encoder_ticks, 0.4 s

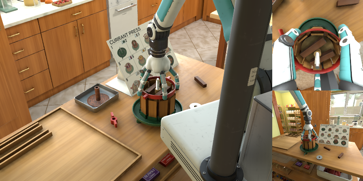R joints -2 34 112 0 34 154, 552 22 166, 0 0 -100, -88 -48 0, 147, tips 0 -82 147, 89 -29 145, 47 65 147, -48 66 147, -89 -29 145. Torso joints 830. Base. Camera -372 504 847, 77 -32 -56, -40 -92 -3
2020,2432,3319,2048,2440,3799,147,0,-82,147,89,-29,145,47,65,147,-48,66,147,-89,-29,145,830,0,0,2048

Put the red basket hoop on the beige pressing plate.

2020,2445,3317,2049,2428,3799,132,0,-70,149,90,-29,145,40,57,149,-41,57,149,-89,-29,145,830,0,0,2048
